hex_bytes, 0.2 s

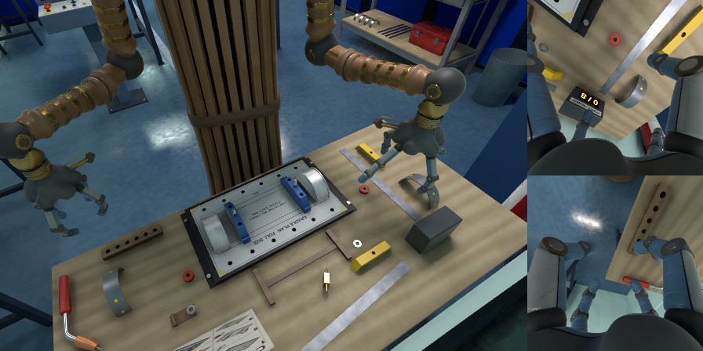R -577 660 467, 0 100 0, 6 0 -100, 95, tips 0 -57 179, 57 0 178, 1 58 178, -57 0 179. L 380 660 587, -3 100 2, -36 -3 93, 149, tips 0 84 179, 146 0 157, 0 -84 179, -143 0 160. Base. Camera 813, -5 75 66, 100 6 0

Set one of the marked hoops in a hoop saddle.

80080080080080080083F80080080080080080080080080080080080057178482081B7FB74A3BF800800800800800800800800800800800800800800800
